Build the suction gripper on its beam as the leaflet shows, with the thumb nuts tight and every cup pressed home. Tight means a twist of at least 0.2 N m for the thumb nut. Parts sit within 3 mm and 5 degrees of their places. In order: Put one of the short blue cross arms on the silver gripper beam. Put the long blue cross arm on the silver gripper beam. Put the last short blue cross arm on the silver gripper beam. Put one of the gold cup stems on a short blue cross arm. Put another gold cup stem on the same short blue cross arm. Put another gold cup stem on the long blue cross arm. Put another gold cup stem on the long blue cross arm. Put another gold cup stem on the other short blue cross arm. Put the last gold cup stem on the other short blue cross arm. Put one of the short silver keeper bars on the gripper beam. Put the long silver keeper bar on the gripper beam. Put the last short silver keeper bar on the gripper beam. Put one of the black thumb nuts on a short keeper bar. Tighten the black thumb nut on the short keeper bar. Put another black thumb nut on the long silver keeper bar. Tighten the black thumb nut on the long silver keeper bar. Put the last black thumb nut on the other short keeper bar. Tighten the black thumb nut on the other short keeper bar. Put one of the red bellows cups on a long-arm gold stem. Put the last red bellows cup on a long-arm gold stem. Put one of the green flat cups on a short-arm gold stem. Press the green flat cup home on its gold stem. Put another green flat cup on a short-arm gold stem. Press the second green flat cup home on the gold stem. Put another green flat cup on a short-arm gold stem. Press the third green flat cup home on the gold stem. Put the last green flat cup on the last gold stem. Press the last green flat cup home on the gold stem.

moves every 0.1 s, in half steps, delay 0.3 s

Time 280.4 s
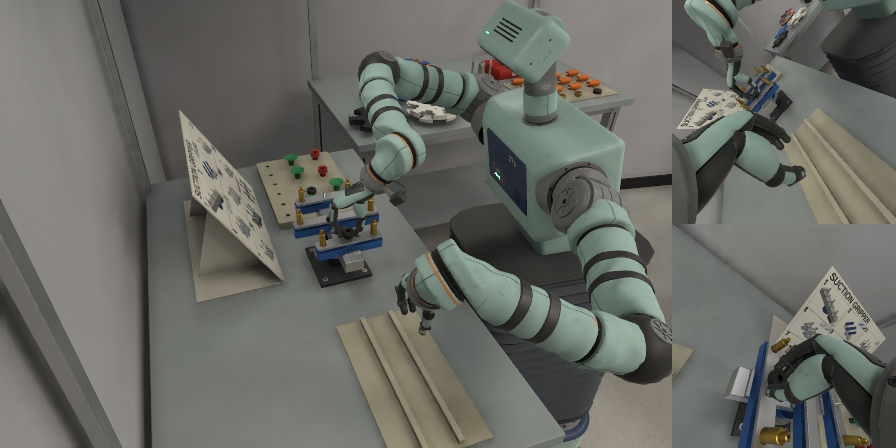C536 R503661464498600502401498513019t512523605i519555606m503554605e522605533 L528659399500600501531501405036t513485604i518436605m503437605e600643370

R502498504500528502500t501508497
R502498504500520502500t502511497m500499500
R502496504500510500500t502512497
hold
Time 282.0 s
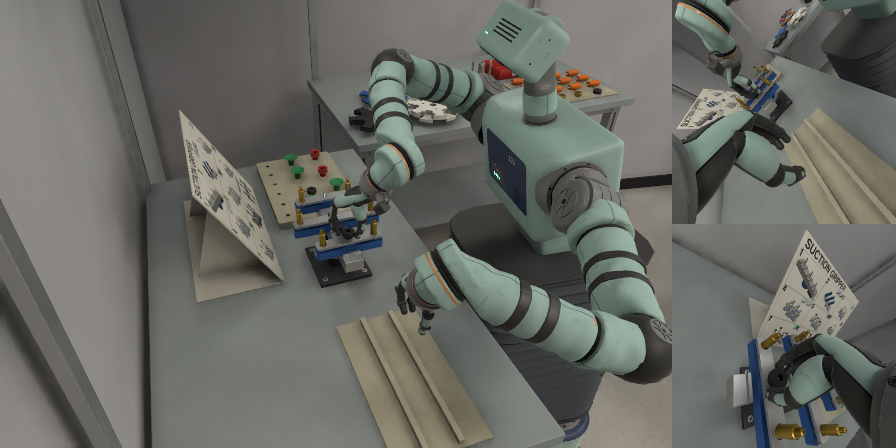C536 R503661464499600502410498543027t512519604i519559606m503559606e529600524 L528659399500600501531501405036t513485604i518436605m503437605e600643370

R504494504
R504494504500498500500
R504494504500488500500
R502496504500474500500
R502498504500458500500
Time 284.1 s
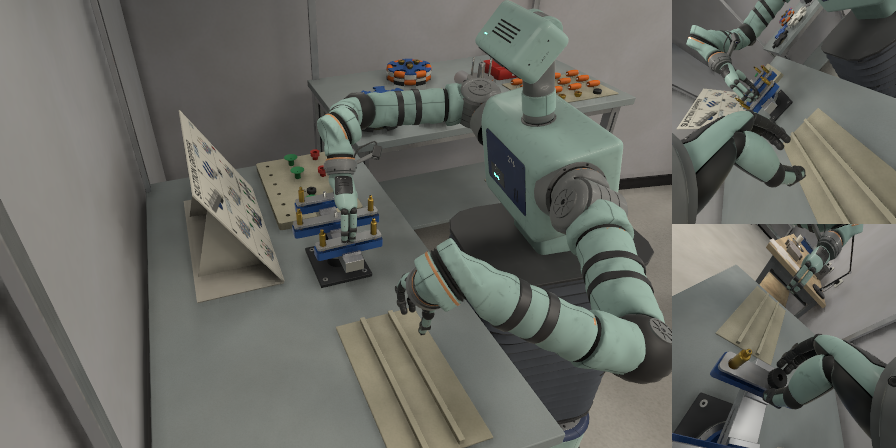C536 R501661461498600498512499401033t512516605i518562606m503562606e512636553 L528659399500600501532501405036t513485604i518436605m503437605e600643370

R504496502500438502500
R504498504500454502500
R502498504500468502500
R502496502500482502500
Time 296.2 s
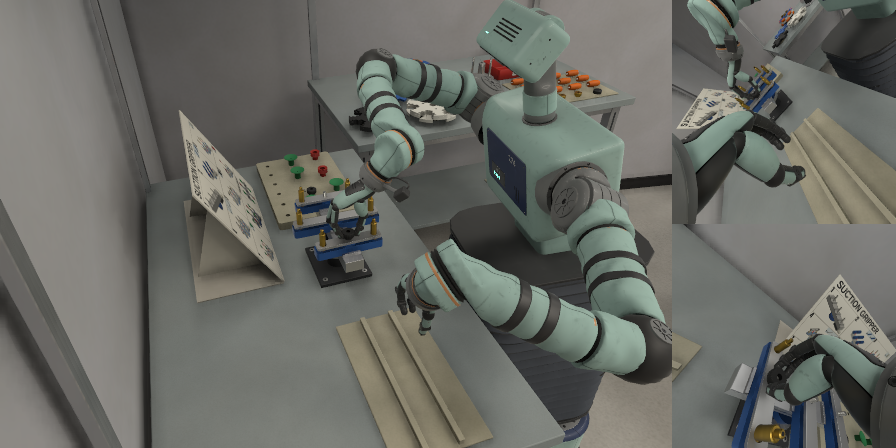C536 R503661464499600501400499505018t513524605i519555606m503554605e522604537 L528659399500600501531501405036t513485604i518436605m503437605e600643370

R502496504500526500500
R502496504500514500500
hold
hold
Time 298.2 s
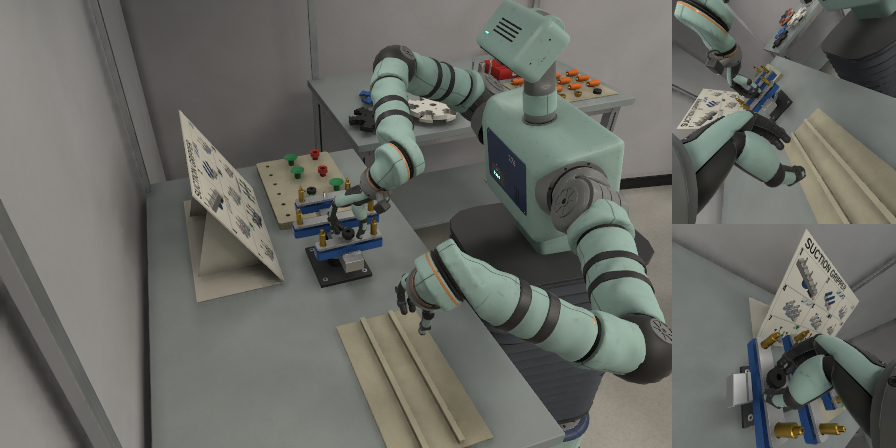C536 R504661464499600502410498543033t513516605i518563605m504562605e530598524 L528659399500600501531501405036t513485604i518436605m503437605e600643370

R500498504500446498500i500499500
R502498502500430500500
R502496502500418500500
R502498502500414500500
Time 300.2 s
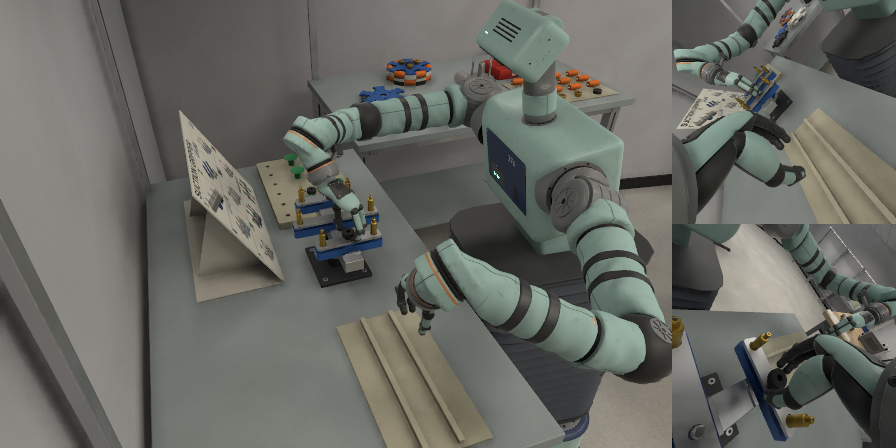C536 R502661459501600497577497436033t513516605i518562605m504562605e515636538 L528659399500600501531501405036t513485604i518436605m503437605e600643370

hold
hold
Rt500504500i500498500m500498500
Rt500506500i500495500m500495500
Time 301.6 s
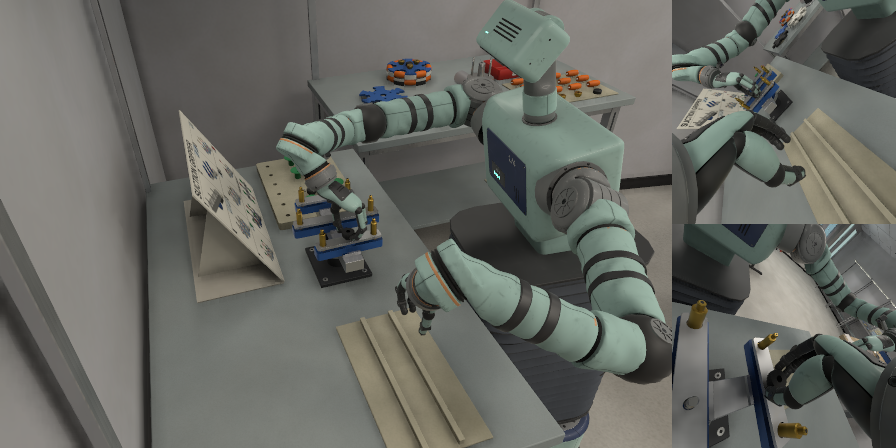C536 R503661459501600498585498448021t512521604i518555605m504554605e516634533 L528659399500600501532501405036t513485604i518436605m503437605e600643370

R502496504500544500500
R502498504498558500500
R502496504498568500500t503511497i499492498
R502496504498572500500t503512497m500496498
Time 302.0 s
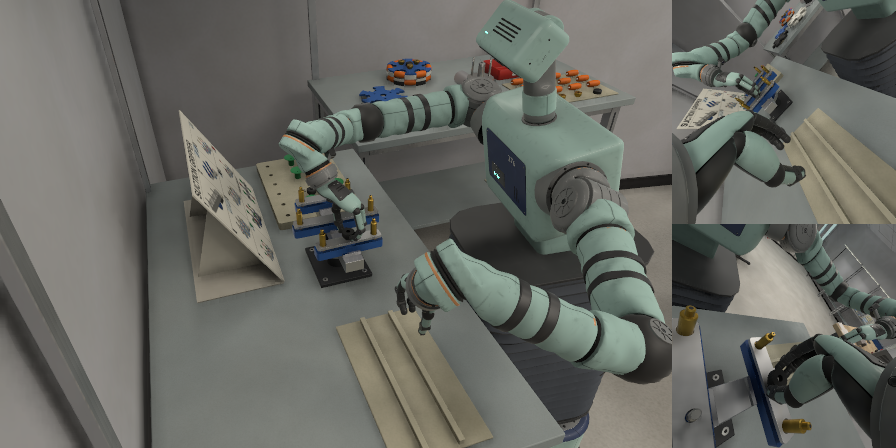C536 R502661459500600498574499432020t512522604i518555605m504555605e514636540 L528659399500600502531501405036t513485604i518436605m503437605e600643370

R502498504500572500500t503513497i499491498m500495498
R502498504500572500500t503512497
R502496502498572500500i500490497
R502496504498572500500
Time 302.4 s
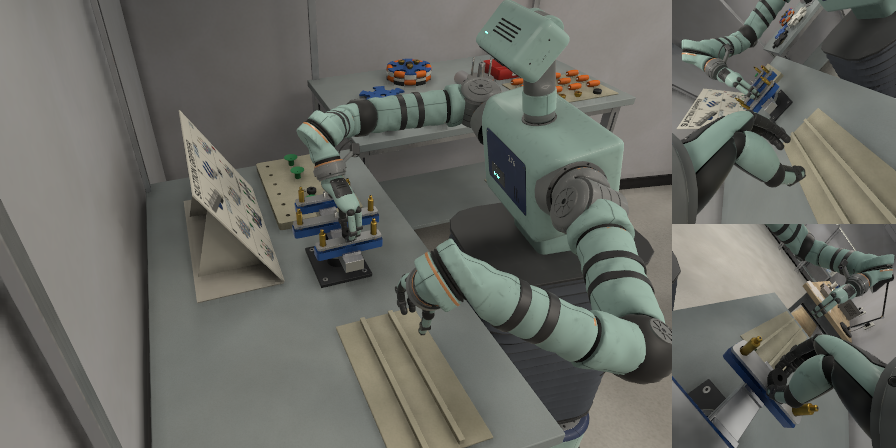C536 R501661460499600498531498405019t512523604i518555605m504555605e512636552 L528659399500600502532501405036t513485604i518436605m503437605e600643370

R502498504500572500500
R502496504500574500500
R504496504500574500500
R504498504500572500500
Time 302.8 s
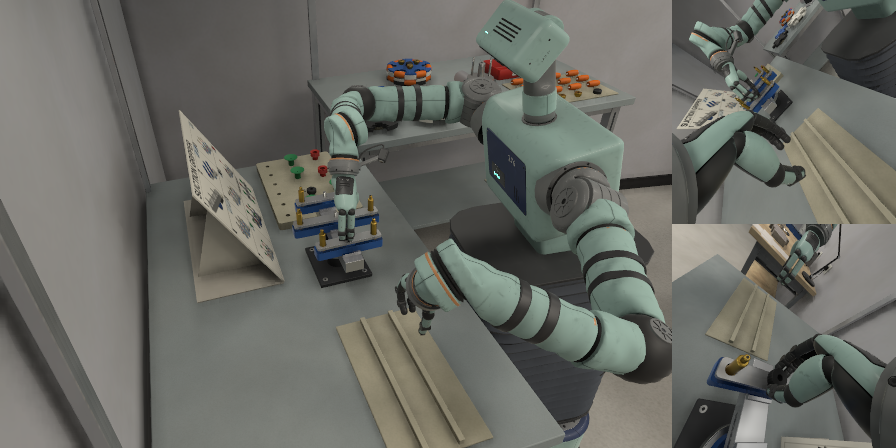C536 R500661461498600498483498401019t512523604i518555605m504555605e512631557 L528659399500600502531501405036t513485604i518436605m503437605e600643370

R504498504500572502500
R504496504500574502500
R504496504500574500500
R502496504500572500500
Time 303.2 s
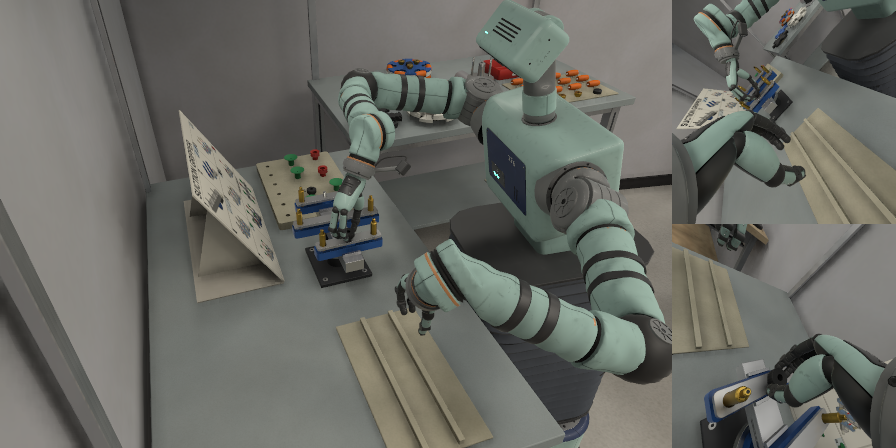C536 R501661463498600500429498429019t513523604i518556605m504555605e514617552 L528659399500600501531501405036t513485604i518436605m503437605e600643370

R502496504502574502500
R502496504502574502500
R502496502502572500500
R502496502500562500500
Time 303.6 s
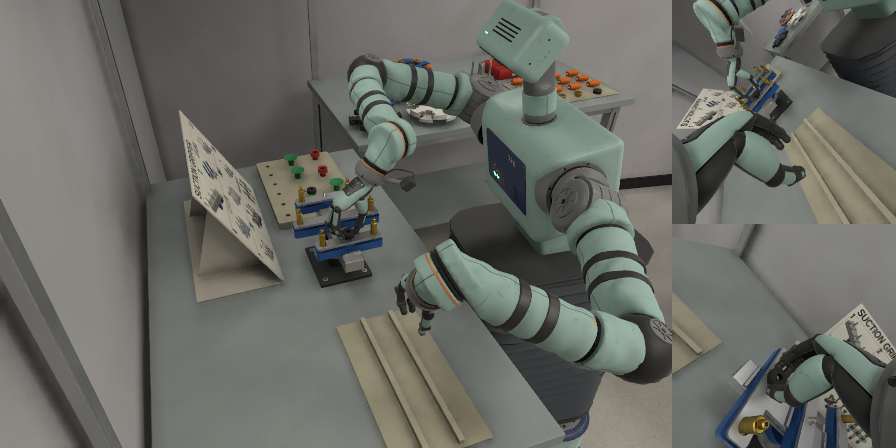C536 R502661464498600500404498471019t513523604i519556605m504555605e518608544 L528659399500600501531501405036t513485604i518436605m503437605e600643370

R502496504500552502500
R502496504502538502500
R502496502502526500500t501508498i499492498m500498499
R502496502500514500500
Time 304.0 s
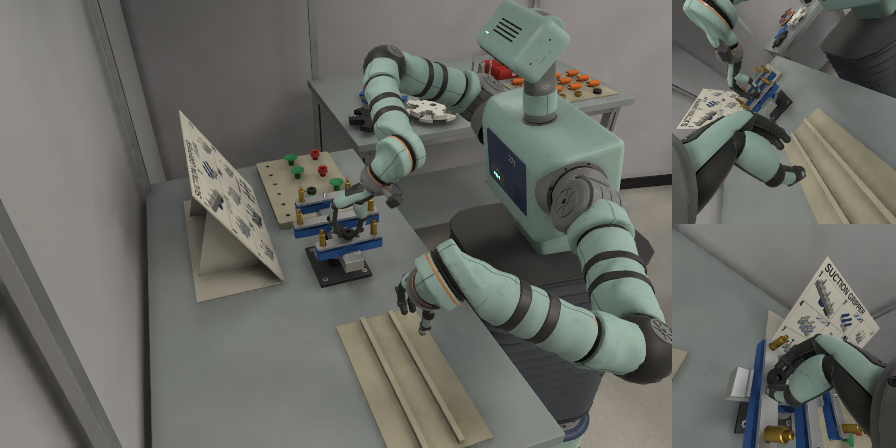C536 R503661464499600501404498527019t513523604i519555605m504554605e528599527 L528659399500600501531501405036t513485604i518436605m503437605e600643370

hold
R502496504
hold
hold
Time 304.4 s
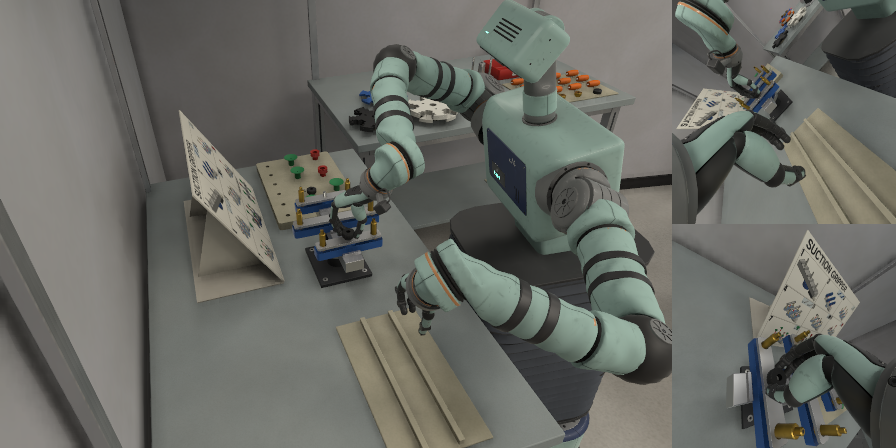C536 R504661464499600502410498543019t513523604i518555605m503554605e531598524 L528659399500600501531501405036t513485604i518436605m503437605e600643370

Rt500504499i499496499m500499500
Rt501500500i500499500m500499500
Rt500499500i500501500m500501500
Rt500499500i500502500m500502500
Rt500498500i500502500m500503500
Rt500497500i500503500m500503500
Rt500496500i500504500m500505500
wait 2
Rm500502500
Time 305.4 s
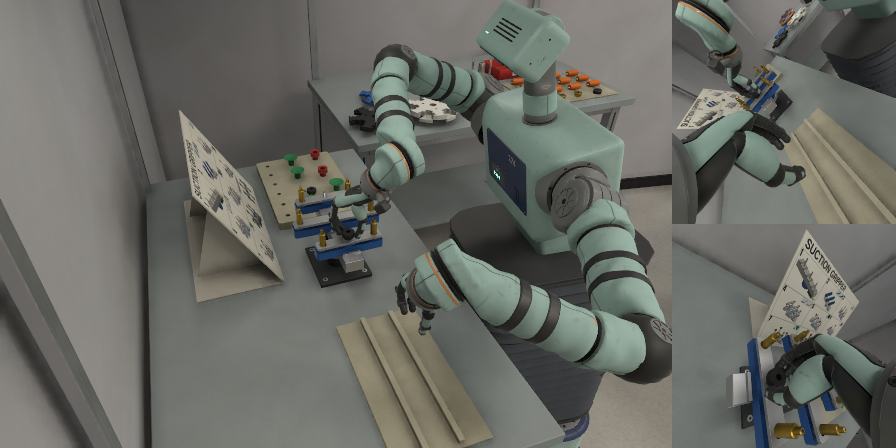C536 R504661464499600502410498543025t513520604i518558606m503557605e531598524 L528659399500600501531501405036t513485604i518436605m503437605e600643370

hold
hold
R502498502500494500500
R502498502500482500500
R502498504500468500500e473520529
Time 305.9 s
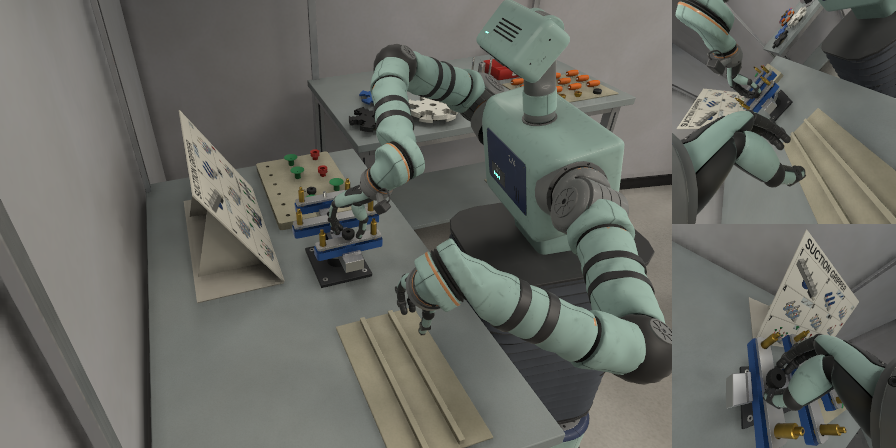C536 R504661464499600502410498543032t513517604i518562606m503562605e531598524 L528659399500600501531501405036t513485604i518436605m503437605e600643370

R502498504500452500500e463526545
R502498504500436500500
R502498504500422500500
R502498504498416498500
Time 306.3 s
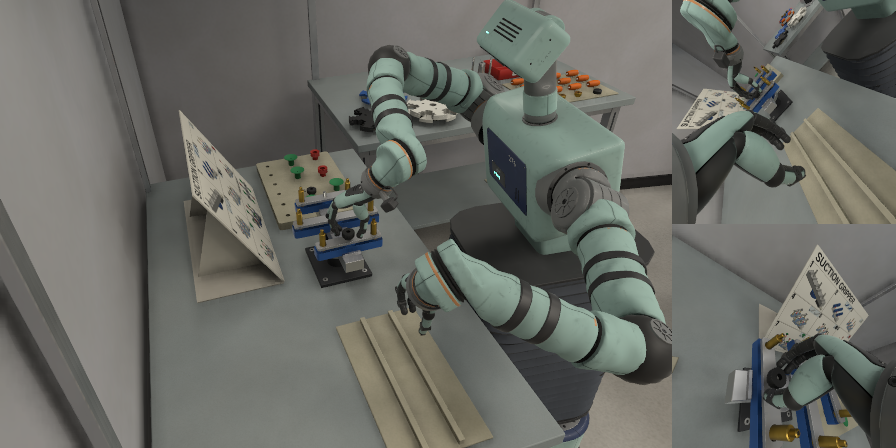C536 R503661464498600503403498526032t513517604i518562606m503562605e528599527 L528659399500600502531501405036t513485604i518436605m503437605e600643370

R500496504498414498500
R500498502500412500500
R502498502500410500500
R502496502498410498500
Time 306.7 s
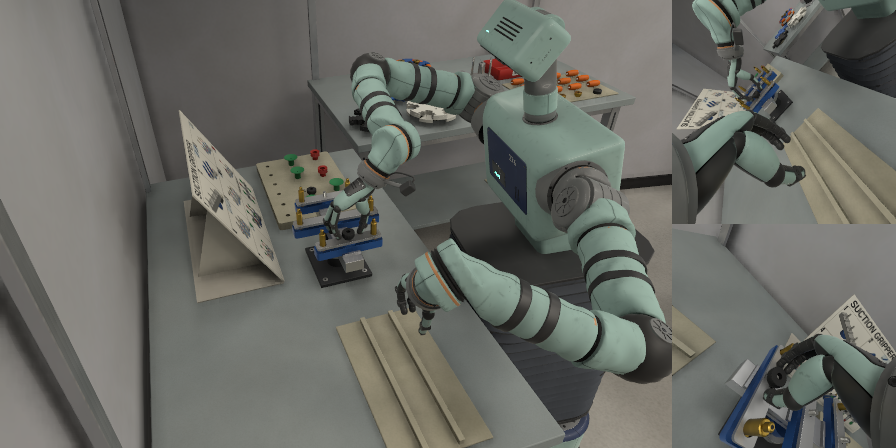C536 R502661464498600501409498459032t513517604i518562606m503562605e516611546 L528659399500600502532501405036t513485604i518436605m503437605e600643370

R502496502498412498500
R502498502500412500500
R500498502500412500500
R500498502500412498500
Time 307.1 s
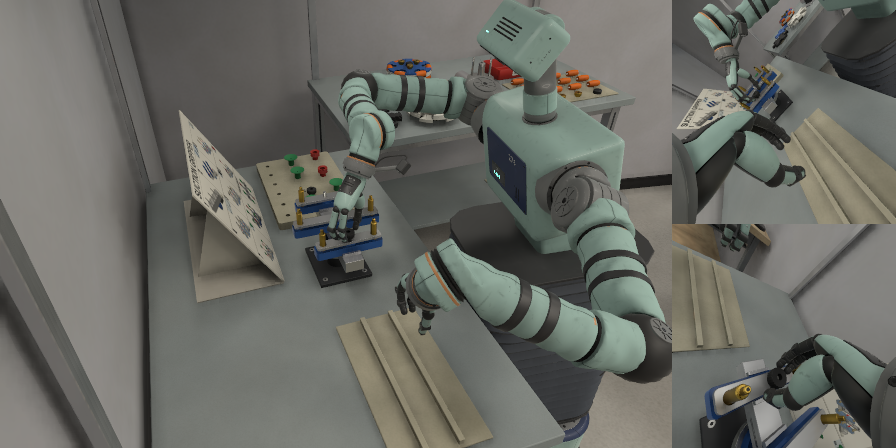C536 R501661462497600499455498411032t513517604i518562606m503562605e512625556 L528658399500600501532501405036t513485604i518436605m503437605e600643370

R502498502500412498500
R502498502498412500500
R502498502498412500500
R502496502500418500500
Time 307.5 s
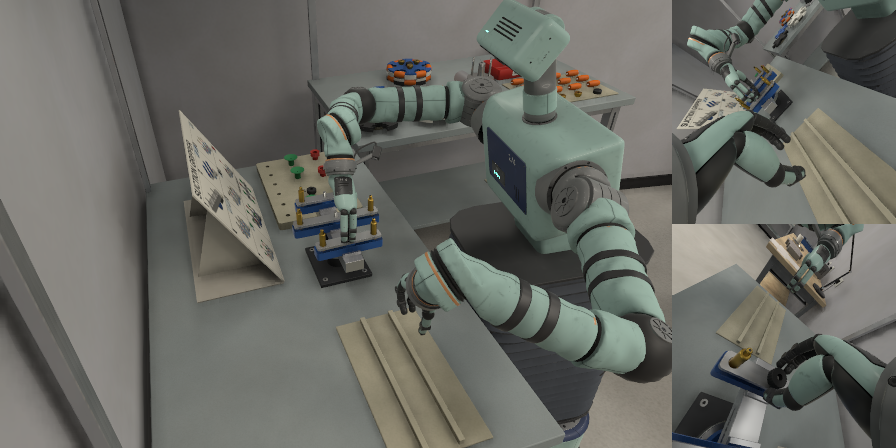C536 R501661461499600498520499402032t513517604i518562606m503562605e512634553 L528659399500600501532501405036t513485604i518436605m503437605e600643370

R504496502500430502500
R504498502500444502500
R502498504502460502500
R502496504502476502500
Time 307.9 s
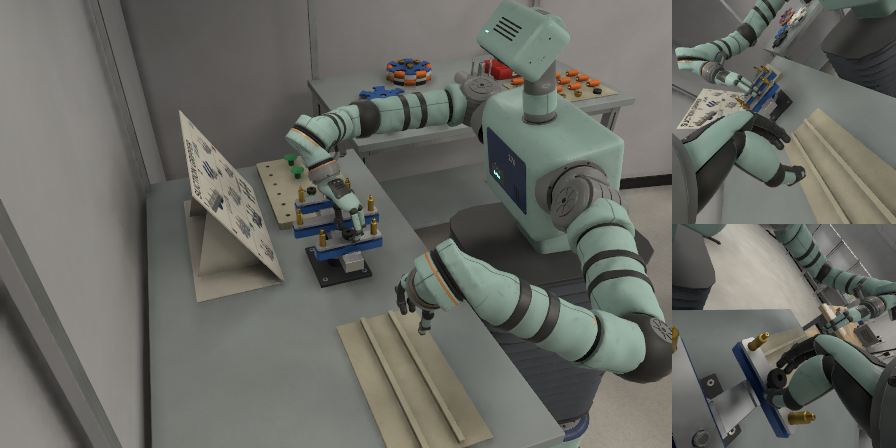C536 R502661460501600497569497428032t513517604i518562606m503562605e514636543 L528659399500600501531501405036t513485604i518436605m503437605e600643370

hold
hold
R502498504500500500500
hold
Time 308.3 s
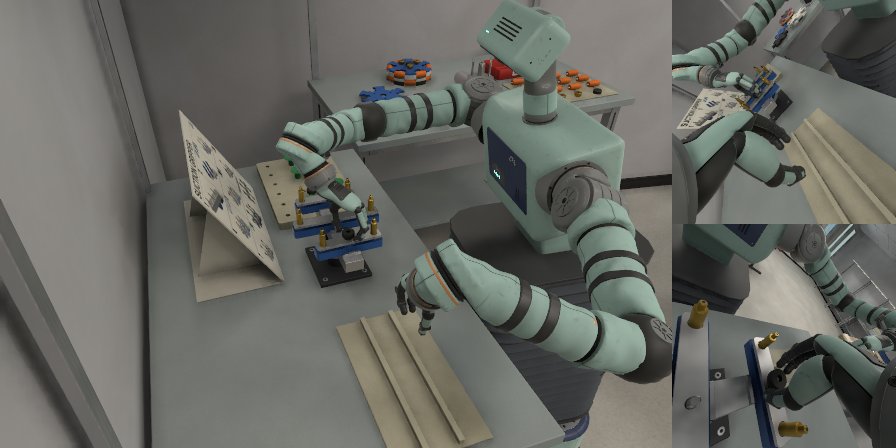C536 R502661459501600497586498448032t513517604i518562606m503562605e516633534 L528659399500600501531501405036t513485604i518436605m503437605e600643370

hold
Rt500505500i499494499m500496500
Ri499494499
Ri500495500m500496500
Rt500504500i500497500m500496500
Rt500499500i500496500m500496500
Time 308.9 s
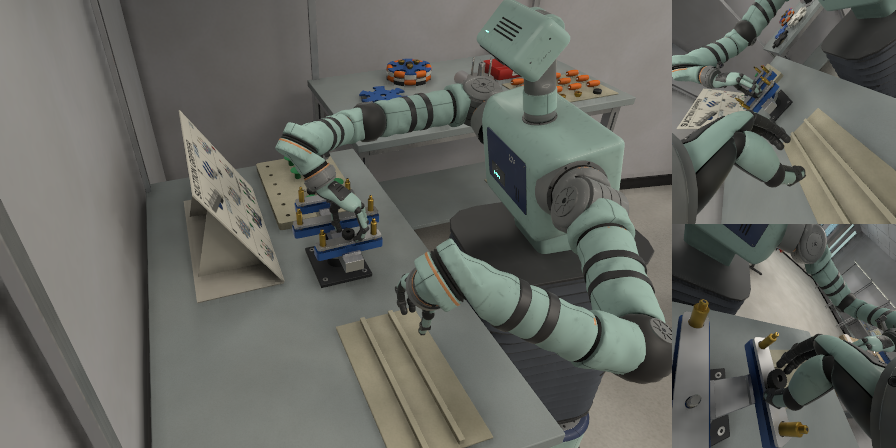C536 R502661459501600497586498448028t513519604i518559605m503561605e516633533 L528659399500600501531501405036t513485604i518436605m503437605e600643370

Ri500501500m500496500
Rm500496500
Rt500502500i500498500m501500500
R502498504500504500500t500508499i500494499m500499499
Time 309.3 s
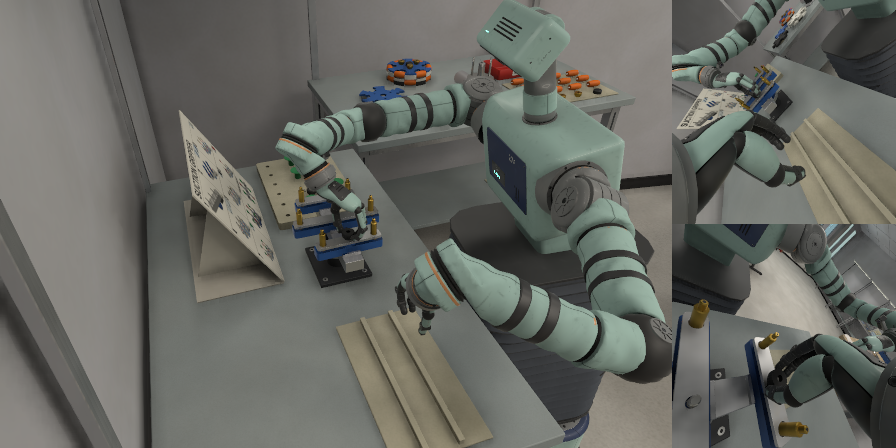C536 R502661459501600497586498448023t513520604i518556605m503556605e516633533 L528659399500600501531501405036t513485604i518436605m503437605e600643370

R502498504500514500500
R502496502500528500500t500506499i500496499m500498499
R502496502500540500500t501507498i499495498
R502496504500552500500t502508498i499494498m500497499
R502498504500564500500t502509498
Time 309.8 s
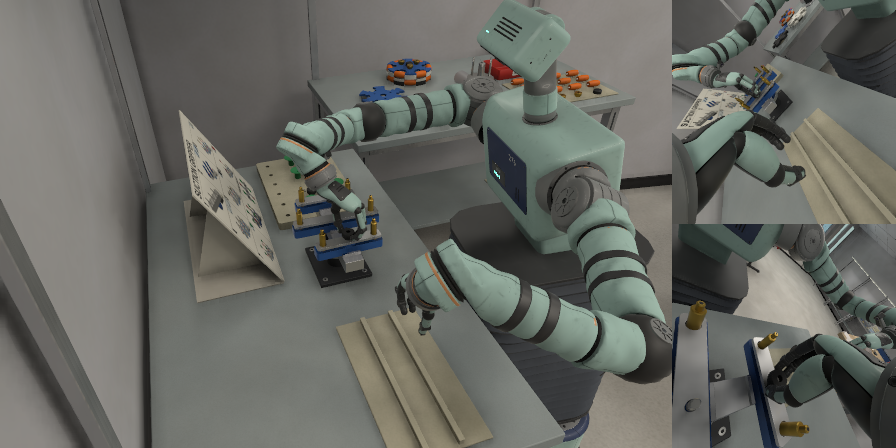C536 R502661459501600497583498444020t513522604i518555605m503555605e516634535 L528659399500600502531501405036t513485604i518436605m503437605e600643370

R502496504498570500500t502510498i500493498
R502496504498572500500t502511497i500492498m500496499
R500496504498572500500t502511497
R500496502498572500500
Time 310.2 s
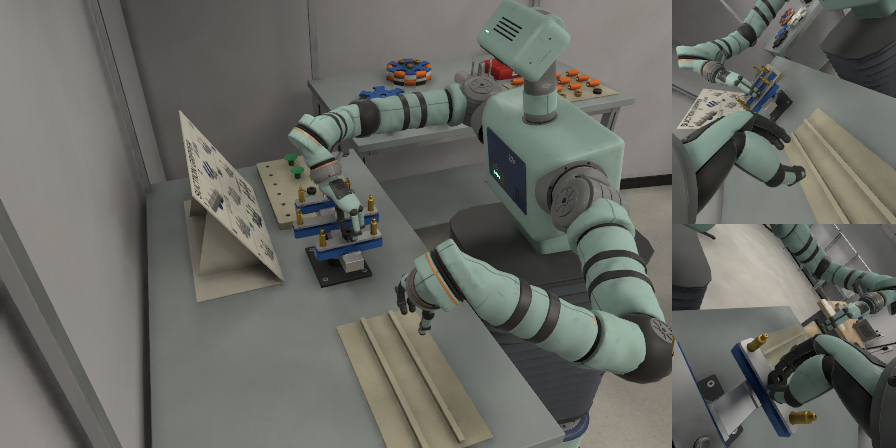C536 R501661460500600498556499417019t512523604i518555605m503555605e513636545 L528659399500600502531501405036t513485604i518436605m503437605e600643370

R502496502500572500500i499491497
R502496504500572500500
R502496504500572500500
R502496504500572500500
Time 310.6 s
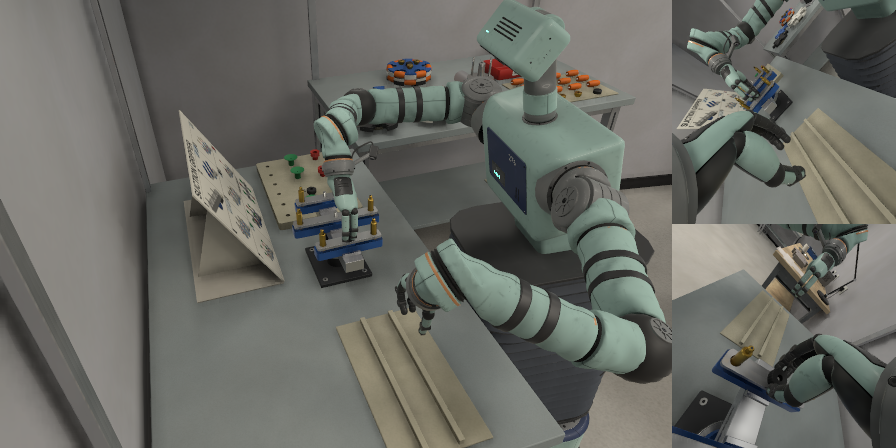C536 R501661461498600498504498400019t513523604i519555605m503555605e512632555 L528659399500600502531501405036t513485604i518436605m503437605e600643370

R502496504500572500500e507458478
R502496504500574502500
R502496504500574502500
R502496504500572500500
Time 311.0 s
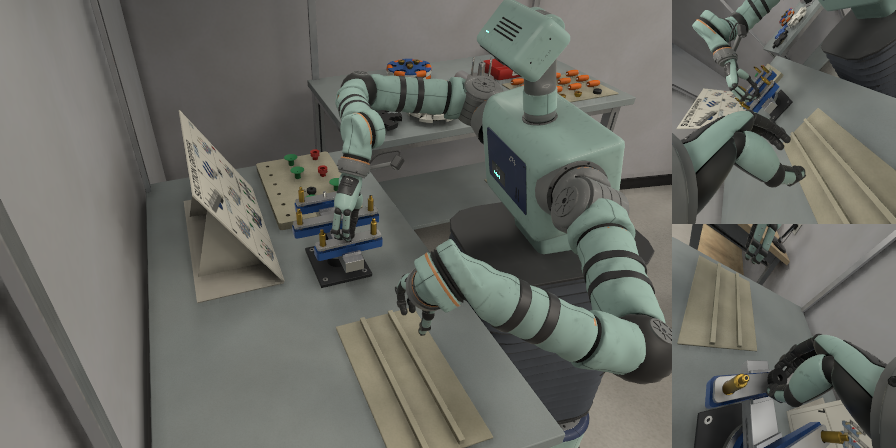C536 R501661462498600499451498413018t513524604i519555605m503555605e513622556 L528659399500600502531501405036t513485604i518436605m503437605e600643370

R502496504500572500500
R502496504502574502500
R502496504502574502500
R502496504502572500500
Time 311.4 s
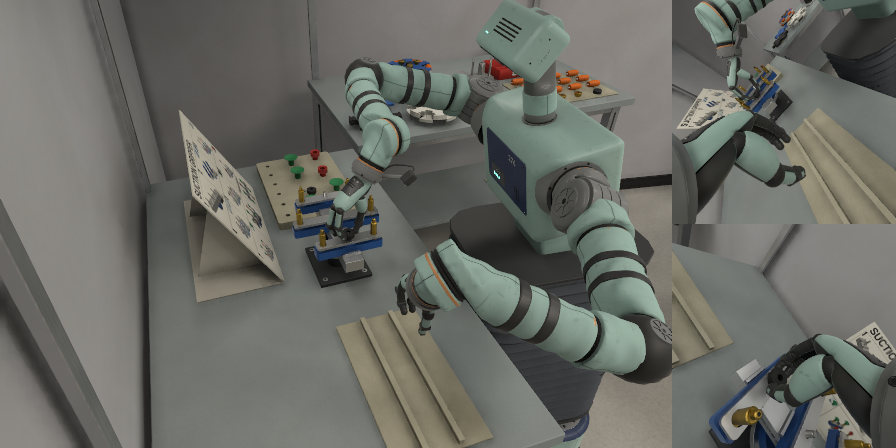C536 R501661463498600500412498452018t513524604i519555605m503555605e516612548 L528659399500600501531501405036t513485604i518436605m503437605e600643370

R502496506502566500500
R502496504500558502500
R502496504500546502500
R504496504500532500500
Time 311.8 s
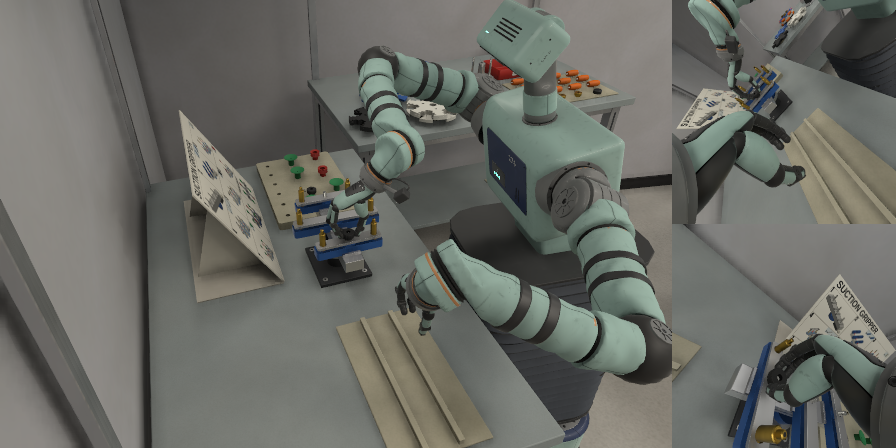C536 R503661464498600501400498506018t513524604i519555605m503554605e524601534 L528659399500600501531501405036t513485604i518436605m503437605e600643370

R504496504500520500500
hold
hold
hold
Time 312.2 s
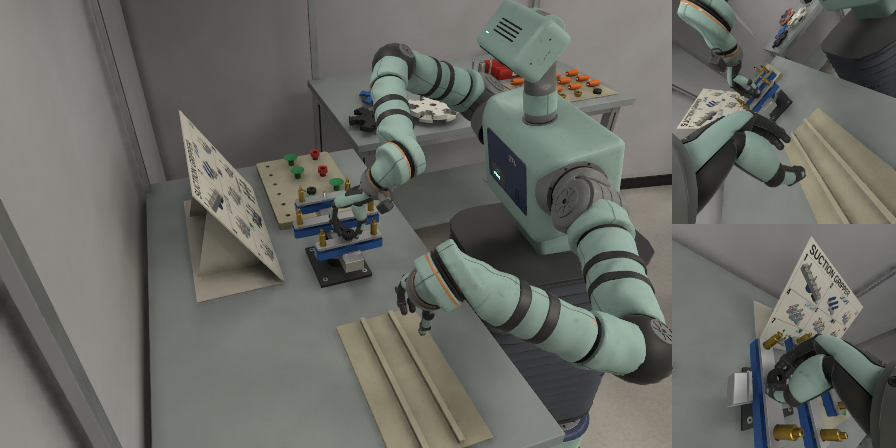C536 R503661464498600502408498540018t514523604i519555605m503554605e530597525 L528659399500600501531501405036t513485604i518436605m503437605e600643370

Rt500505499i499495499m500499500
Rt499500500i500499500m500499500
Rt500499500i500501500m500501500
Rt500498500i500502500m500502500
Rt500498500i500502500m500503500
Rt500497500i500502500m500503500
Rt500496500i500505500m500505500
Ri499504500
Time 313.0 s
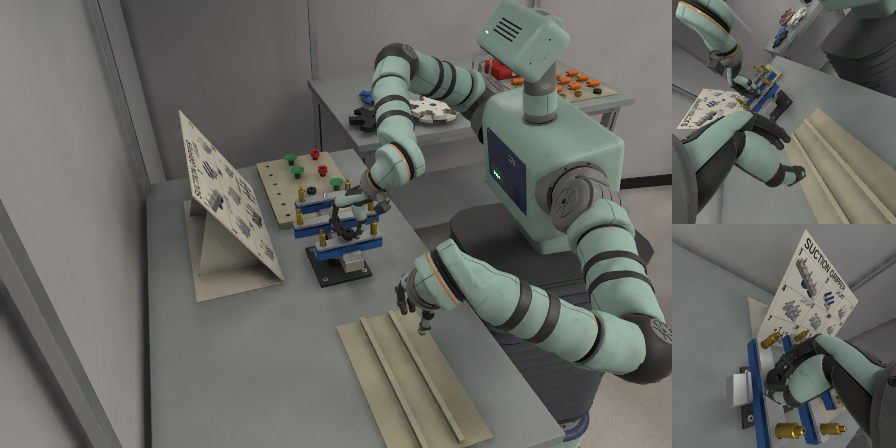C536 R504661464498600502410498544024t514521604i519558605m503557605e531597524 L528659399500600501531501405036t513485604i518436605m503437605e600643370

Rt499498500m500503500
hold
hold
R500498504t500499500
R500498502500494500500
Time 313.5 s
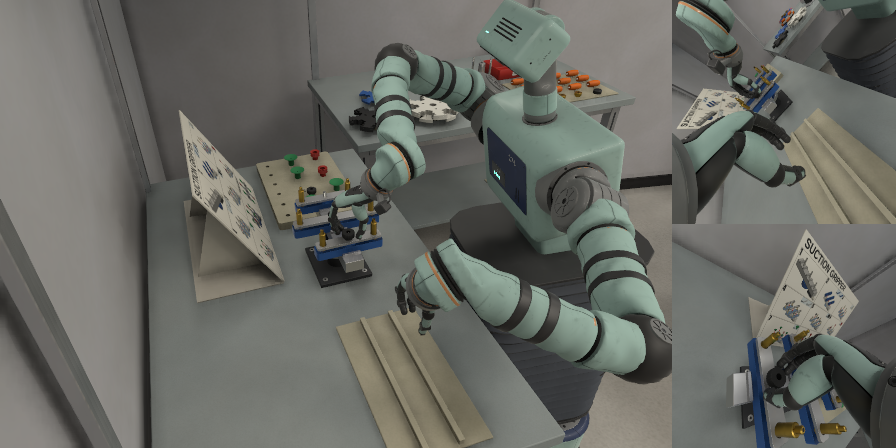C536 R504661464498600502410498543032t513517604i518562605m503561605e531597524 L528659399500600501531501405036t513485604i518436605m503437605e600643370

R502496502500482500500
R502496502500466500500
R502498504500452500500
R502498504500438500500e456534559
R500498504500422500500
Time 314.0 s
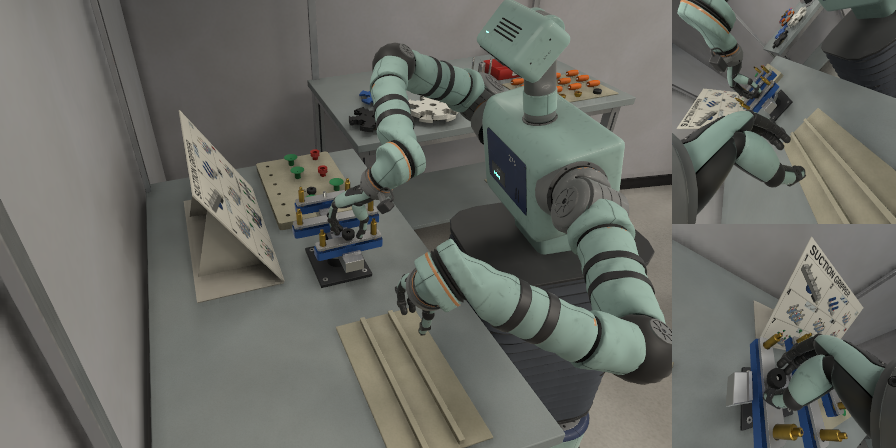C536 R503661464498600502406497534032t513517604i518562605m503562605e530598525 L528659399500600502531501405036t513485604i518436605m503437605e600643370

R500498504500414498500
R502498504500412498500
R502498504498412500500
R502498502498412500500
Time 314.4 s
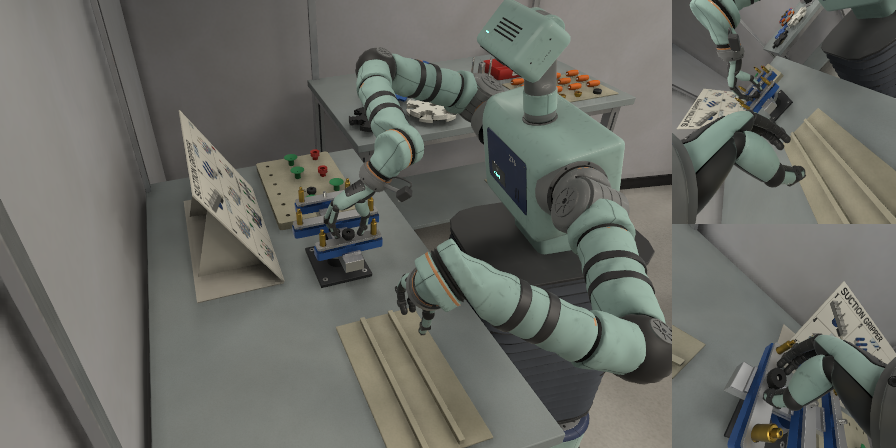C536 R502661464498600502403498474032t513517604i518562605m503562605e519607542 L528659399500600502532501405036t513485604i518436605m503437605e600643370

R502498502500412500500
R502498502500412498500
R502498502500412498500
R502498502498412498500
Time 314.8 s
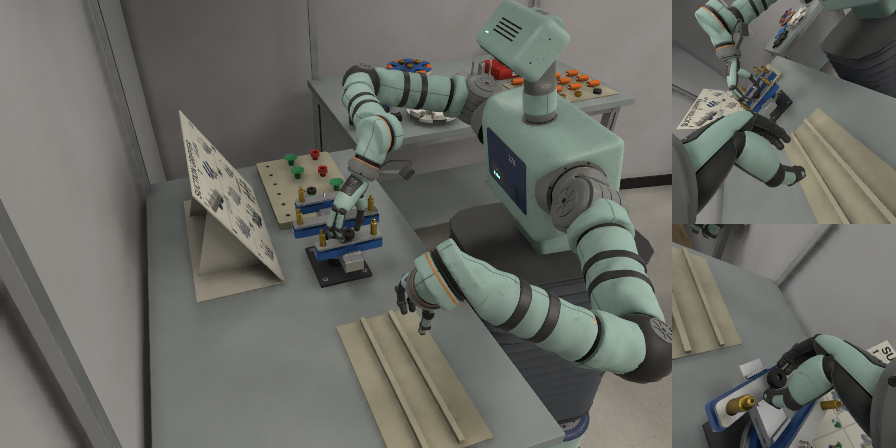C536 R501661463497600500434498425032t513517604i518562605m503562605e514617552 L528658399500600502532501405036t513485604i518436605m503437605e600643370

R500498502498412498500
R502498502500412500500
R502498502500410500500
R502498502500412500500
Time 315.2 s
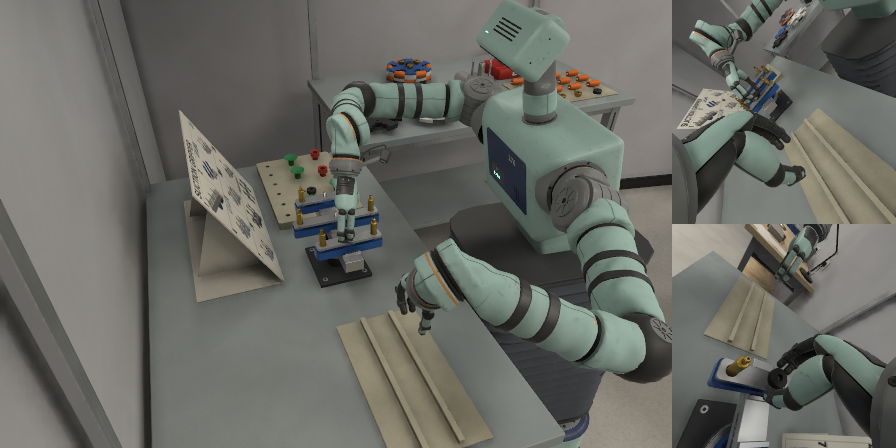C536 R501661461498600498495498400033t513517604i518562605m503562605e512630557 L528659399500600501532501405036t513485604i518436605m503437605e600643370

R502498502500418500500
R502498502500430500500
R502498502500446502500
R502498504502460502500
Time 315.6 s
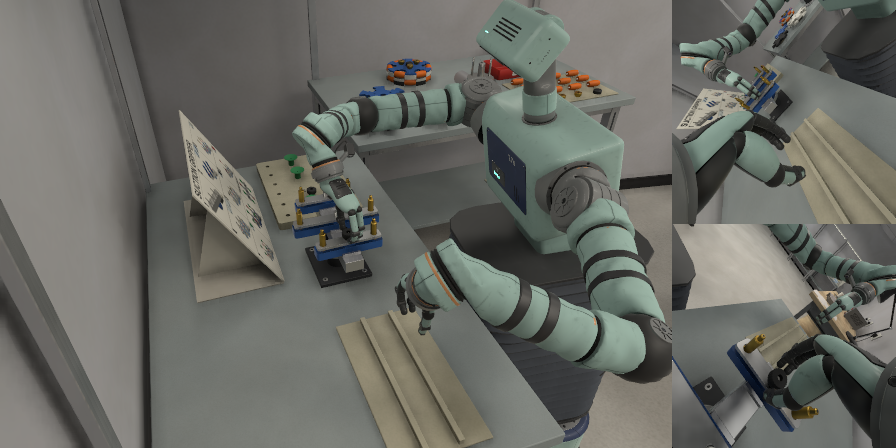C536 R501661460500600497558498419033t513517604i518562605m503562605e513635547 L528659399500600501531501405036t513485604i518436605m503437605e600643370

R504496504502474502500
hold
hold
hold
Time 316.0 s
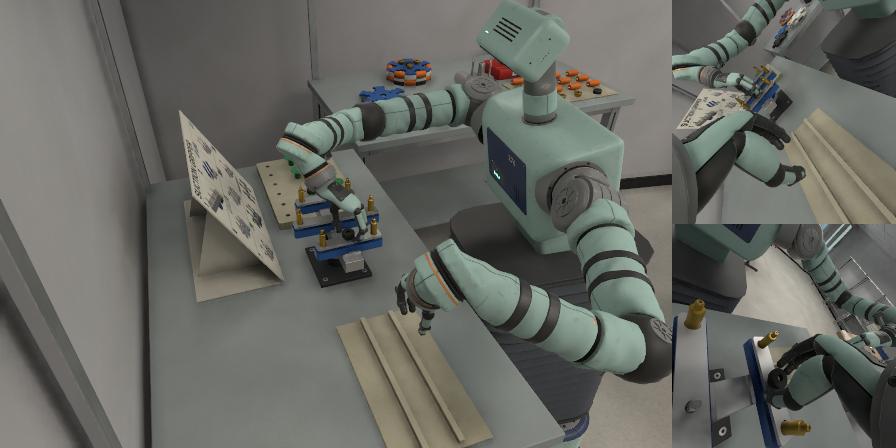C536 R502661459501600497585498448033t513517604i518562605m503562605e516633534 L528659399500600501531501405036t513485604i518436605m503437605e600643370

Rt500505500i500495500m501495500
hold
Ri500495500m500495500
Rt500503500i500495500m500495500
Rt500503500i500495500m500495500
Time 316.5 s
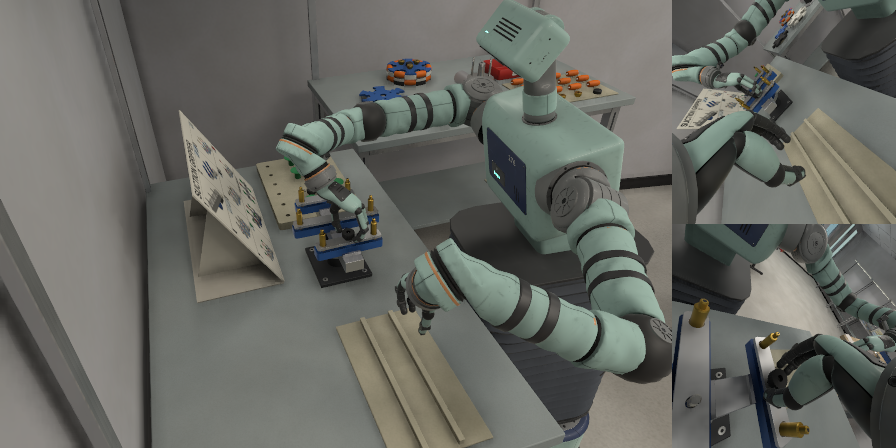C536 R502661459501600498586498448028t513519604i518560605m503559605e516633533 L528659399500600501531501405036t513485604i518436605m503437605e600643370

Rt500499500i500495500m500495500
Rt500503499i500498499m500499499
Rt500509498i499495498m500498498
R500498504500506500500t501514496i499493497m500497498
R500496504500516500500t501513497i499492498
R502496504500528500500i500491498m500495499
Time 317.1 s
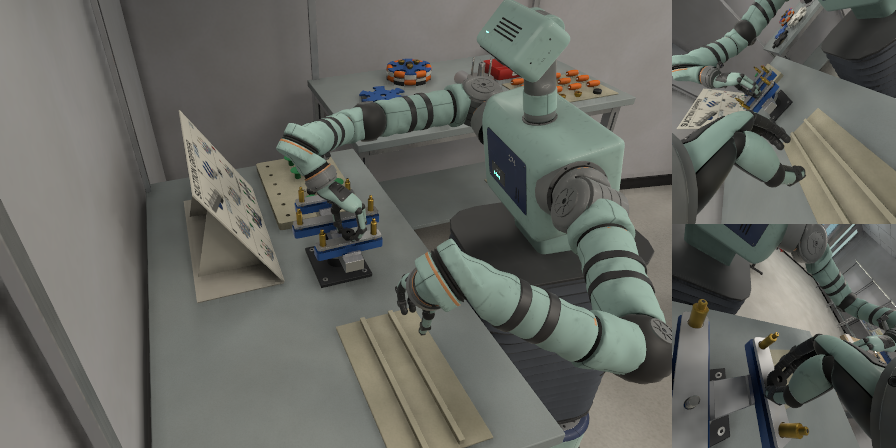C536 R503661459500600498586498448021t513521604i518555605m503554605e516633533 L528659399500600501532501405036t513485604i518436605m503437605e600643370

R502496502498538500500
R502496502498550500500
R502496504500564500500t501512497
R502496504500572500500
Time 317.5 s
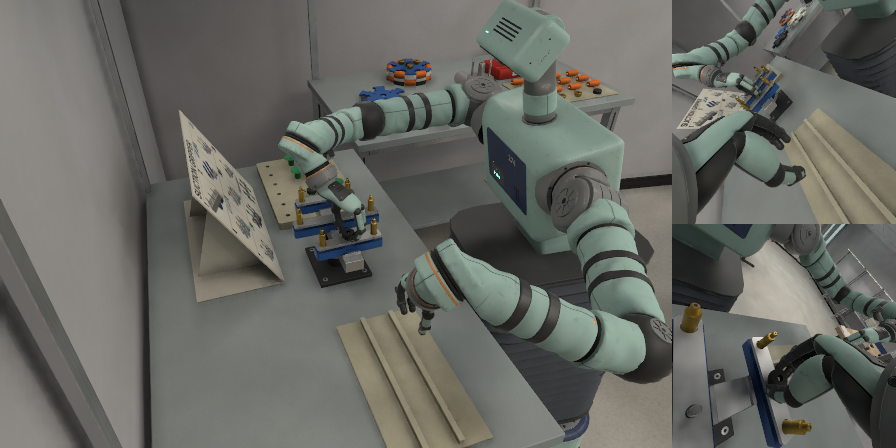C536 R502661459500600498579499439019t513523604i518555605m503554605e515634537 L528659399500600502531501405036t513485604i518436605m503437605e600643370

R500496504498572500500
R500496504498572500500
R500496504498572500500
R500496504498574500500
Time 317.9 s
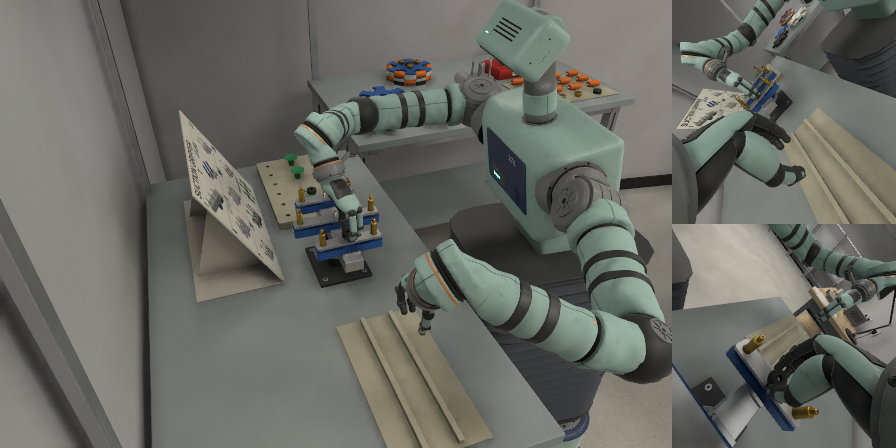C536 R501661460499600498537499407018t513523604i518554606m503554606e512635551 L528659399500600502531501405036t513485604i518436605m503437605e600643370

R500496504500574500500
R502496504500572500500
R502496504500572500500
R502496504500574500500
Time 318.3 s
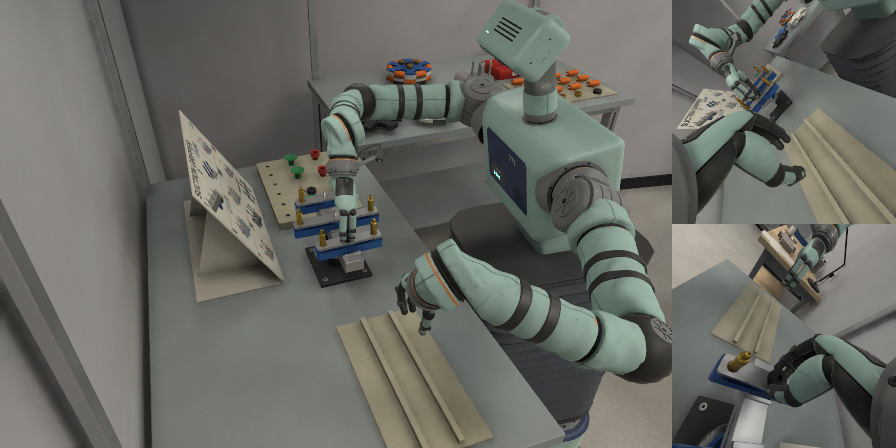C536 R501661461498600498483498401018t513523604i519555606m503554606e512627557 L528659399500600502531501405036t513485604i518436605m503437605e600643370

R502496504500574500500
R502496504500572500500
R502496506500572502500
R502496506500574502500
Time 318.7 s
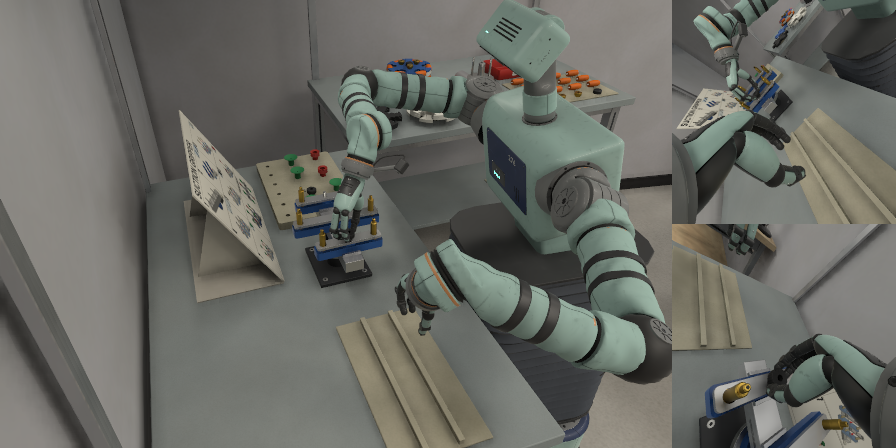C536 R501661462498600500439498421018t513523604i519555606m503554606e513619555 L528659399500600502531501405036t513485604i518436605m503437605e600643370

R502496504502574502500
R502496504502574500500
R502496506500574500500
R502496506502568502500t502511497i498490496m501495497
